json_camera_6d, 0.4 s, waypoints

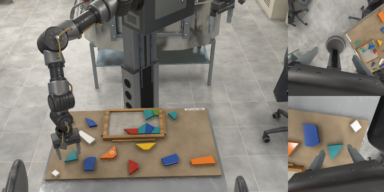R -322 250 1516, 2 79 61, -93 23 -27, 72. L 354 -332 1621, 2 79 61, -75 42 -51, 110. Base. Camera 1172, -2 -79 -61
{"right": {"position": [-0.322, 0.250, 1.516], "rotation": [0.356, 0.565, -0.744, -0.934, 0.234, -0.269], "gripper": 0.072}, "left": {"position": [0.354, -0.332, 1.621], "rotation": [0.661, 0.445, -0.604, -0.750, 0.418, -0.513], "gripper": 0.110}, "base": [0.000, 0.000, 0.000]}

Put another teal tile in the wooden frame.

{"right": {"position": [-0.321, 0.267, 1.530], "rotation": [0.357, 0.565, -0.744, -0.934, 0.235, -0.270], "gripper": 0.072}, "left": {"position": [0.354, -0.332, 1.621], "rotation": [0.661, 0.445, -0.604, -0.750, 0.418, -0.513], "gripper": 0.110}, "base": [0.000, 0.000, 0.000]}
